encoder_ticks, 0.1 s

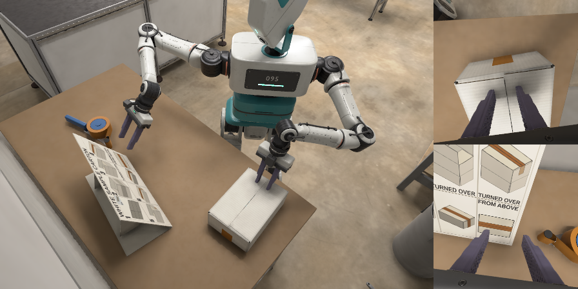R joints 78 118 -88 133 -126 69 73, 304 -581 916, 35 -45 -82, -75 -66 5, 64. L joints 74 19 -73 106 66 -94 46, 450 -1 899, 22 -15 -96, 57 82 0, 40. Torso joints 329. Base. Camera 1043 -171 1853, -63 -2 -78, -7 100 3
2930,3393,1051,3566,611,2833,2875,64,2887,2265,1215,3252,2804,975,2572,40,329,0,0,2048

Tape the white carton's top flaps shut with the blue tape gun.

2923,3421,1043,3500,604,2843,2929,64,2884,2264,1211,3247,2801,979,2571,40,326,0,0,2048
